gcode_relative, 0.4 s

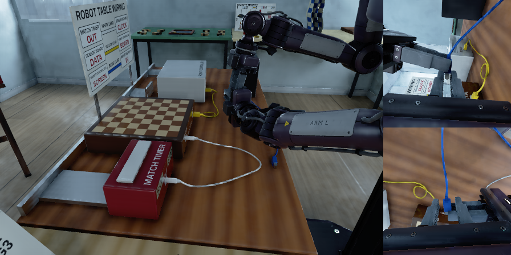R 427 -167 916, 19 8 -98, -42 91 0, 31. L 448 -146 906, 36 -93 0, 0 0 -100, 12. Base. Camera 459 613 1216, 12 -86 -50, -99 -14 -1

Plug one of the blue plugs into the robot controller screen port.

T1 G91 G1 X0.1 Y0.0 Z-1.1 A0.2 B0.0 C0.0 S30.8
T2 G91 G1 X0.0 Y0.0 Z0.0 A0.0 B0.0 C0.0 S0.3
